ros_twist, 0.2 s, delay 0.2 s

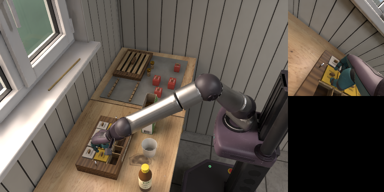R 647 326 96, 3 -1 -100, 100 -3 3, 15, tips 15 26 124, 15 68 125, 7 43 74, -10 41 65, -22 39 59. Base. Camera 284 886 1052, 20 -70 -69, -96 -27 -1

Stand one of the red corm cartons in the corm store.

twist: {linear: {x: -0.008, y: -0.255, z: 0.118}, angular: {x: -0.01, y: 0.01, z: 0.02}}
gripper: {position: 0.013}
thumb: {thumb_x: 0.000, thumb_y: 0.000, thumb_z: 0.000}
index: {index_x: 0.000, index_y: 0.000, index_z: 0.000}
middle: {middle_x: 0.000, middle_y: 0.000, middle_z: 0.000}
ring: {ring_x: 0.000, ring_y: 0.000, ring_z: 0.000}
little: {little_x: 0.000, little_y: 0.000, little_z: 0.000}
cmd_vel: {linear: {x: 0.000, y: 0.000}, angular: {z: 0.00}}
